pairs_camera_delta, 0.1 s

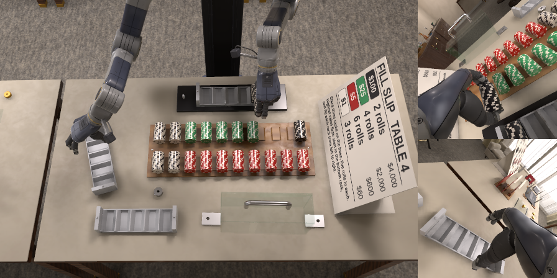R -378 20 1323, 3 43 90, -96 27 -10, 92, tips 15 -7 125, 24 100 126, 6 100 125, -10 40 66, -21 39 60. L 173 -117 1378, 3 43 90, 0 -90 43, 60, tips 15 -9 125, 24 -85 125, 7 -85 125, -10 -42 56, -22 -42 51. Base. Camera 1303, -3 -43 -90

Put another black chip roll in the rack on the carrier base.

R: position x=+0 y=+0 z=+0 thumb thumb_x=+0 thumb_y=+0 thumb_z=+0 index index_x=+0 index_y=+0 index_z=+0 ring ring_x=+0 ring_y=+0 ring_z=+0 little little_x=+0 little_y=+0 little_z=+0 | L: position x=-18 y=-31 z=+15 rotation rx=+0.2 ry=+0.0 rz=+0.0 grip=-15 thumb thumb_x=+1 thumb_y=-24 thumb_z=-3 index index_x=-1 index_y=+13 index_z=-1 middle middle_x=+0 middle_y=+13 middle_z=-2 ring ring_x=+0 ring_y=+0 ring_z=+0 little little_x=+1 little_y=+1 little_z=+1 | base forward=+0 left=+0 turn_left=+0.0
